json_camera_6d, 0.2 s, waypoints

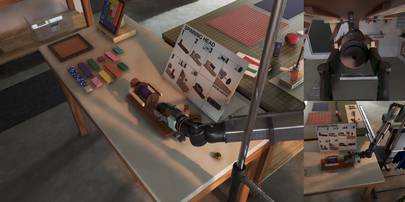R 47 36 1278, -55 -39 74, -82 44 -37, 55. Camera 1011, -7 -72 -70
{"arm": {"position": [0.047, 0.036, 1.278], "rotation": [0.181, 0.807, 0.562, -0.817, 0.442, -0.370], "gripper": 0.055}}

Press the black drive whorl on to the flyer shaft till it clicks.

{"arm": {"position": [0.046, 0.035, 1.280], "rotation": [0.181, 0.807, 0.562, -0.818, 0.441, -0.370], "gripper": 0.045}}
